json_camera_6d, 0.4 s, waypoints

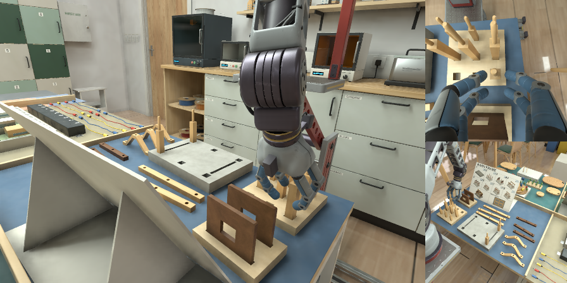R 154 100 490, 28 73 62, 71 27 -65, 30, tips 19 -23 147, 18 23 146, -18 23 147, -18 -22 146. Base. Camera 356, 3 -93 -36
{"arm": {"position": [0.154, 0.100, 0.490], "rotation": [0.641, -0.624, 0.447, 0.714, 0.271, -0.646], "gripper": 0.030, "thumb": [0.019, -0.023, 0.147], "index": [0.018, 0.023, 0.146], "middle": [-0.018, 0.023, 0.147], "ring": [-0.018, -0.022, 0.146]}, "base": [0.000, 0.000, 0.000]}

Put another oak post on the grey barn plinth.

{"arm": {"position": [0.154, 0.100, 0.490], "rotation": [0.641, -0.624, 0.447, 0.714, 0.271, -0.646], "gripper": 0.019, "thumb": [0.019, -0.016, 0.147], "index": [0.018, 0.018, 0.146], "middle": [-0.018, 0.016, 0.147], "ring": [-0.018, -0.017, 0.146]}, "base": [0.000, 0.000, 0.000]}
